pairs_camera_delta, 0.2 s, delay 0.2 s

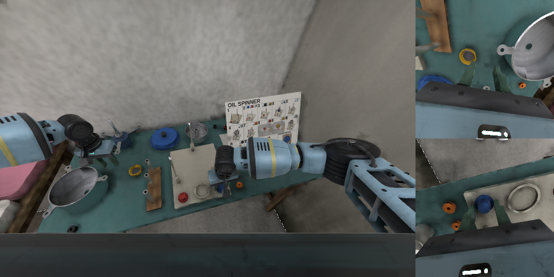R 58 210 611, 0 68 73, -97 18 -17, 39. L -412 107 585, 0 67 74, -99 9 -8, 39. Base. Camera 634, 0 -67 -74

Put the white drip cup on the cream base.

R: position x=+27 y=-36 z=-17 rotation rx=+0.1 ry=+0.7 rz=+0.0 | base forward=+0 left=+0 turn_left=+0.0
